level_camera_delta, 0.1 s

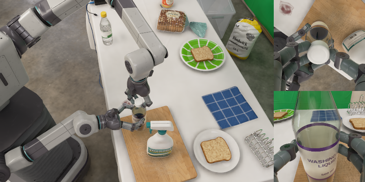R -11 916 513, 92 21 32, 33 1 -95, 54, tips 0 -37 145, 12 34 146, -12 35 146. L -7 817 514, 0 100 0, 76 0 -64, 24, tips 0 21 144, 12 -21 146, -12 -20 146. Camera 1046, -2 82 57, 100 2 0

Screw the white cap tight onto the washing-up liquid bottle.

R500500500500500500485t500528493i500478494m500478495 L501500500500493501485t500469484i500525489m500526489
